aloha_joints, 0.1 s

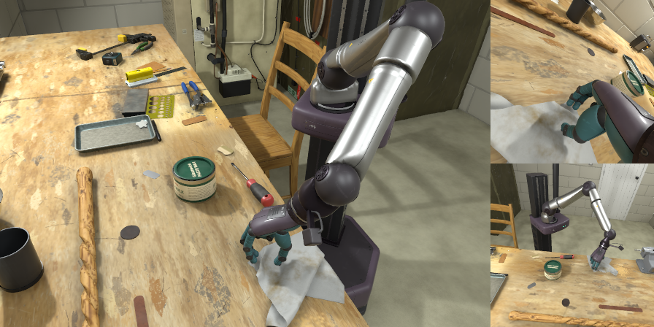R joints -37 56 -38 82 -8 51 98, 611 13 823, 0 -1 -100, 18 -98 1, 34, tips 15 22 124, 23 71 125, 6 71 126, -10 40 66, -21 39 60. Torso joints 621. Camera 1119 196 1439, -74 -34 -57, -42 91 1
[-0.654, 0.986, -0.671, 1.431, -0.138, 0.882, 1.714, 0.35, 0.015, 0.022, 0.124, 0.023, 0.071, 0.125, 0.006, 0.071, 0.126, -0.010, 0.040, 0.066, -0.021, 0.039, 0.060, 0.621]

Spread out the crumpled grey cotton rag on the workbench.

[-0.652, 1.005, -0.667, 1.431, -0.134, 0.867, 1.724, 0.35, 0.015, 0.022, 0.124, 0.023, 0.070, 0.125, 0.006, 0.071, 0.125, -0.010, 0.040, 0.066, -0.021, 0.039, 0.059, 0.621]
